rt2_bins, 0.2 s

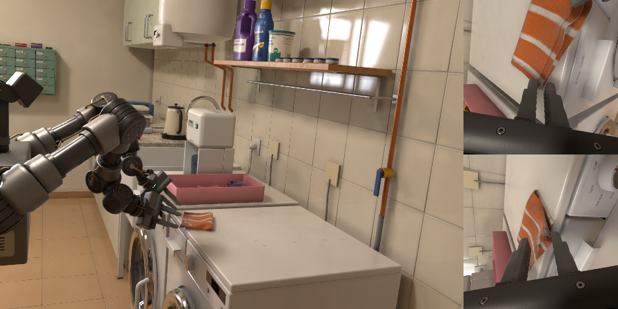R 570 -35 883, 91 9 -40, -33 -42 -84, 30. L 603 81 896, 73 -20 -65, -66 3 -75, 11. Base. Camera 168 -1402 1375, 38 91 -18, 92 -38 8

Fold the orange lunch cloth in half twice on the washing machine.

0 128 127 128 116 125 130 185 131 128 128 129 137 128 233 128 128 128
